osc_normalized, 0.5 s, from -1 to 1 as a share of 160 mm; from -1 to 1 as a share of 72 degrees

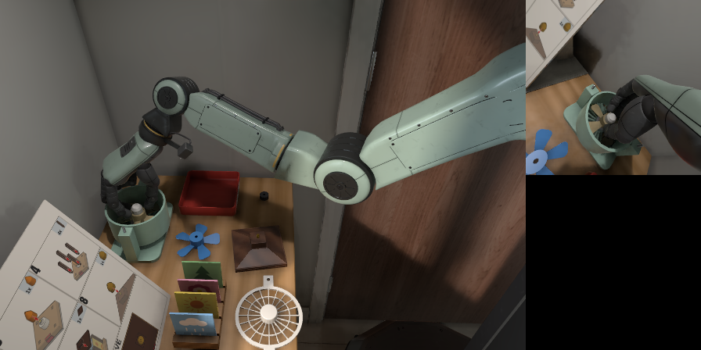R 761 -167 835, 0 0 -100, 93 38 0, 26, tips 19 33 149, 31 79 150, 9 79 150, -13 48 80. Base. Camera 468 411 1426, 3 -76 -65, -100 -4 0

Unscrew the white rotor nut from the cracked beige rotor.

[0.007, 0.000, 0.001, 0.000, -0.002, -0.009, 0.67, -0.001, 0.030, 0.000, 0.000, -0.033, 0.003, 0.000, -0.032, 0.000, 0.000, 0.000, 0.000, 0.000, 0.000, 0.000]
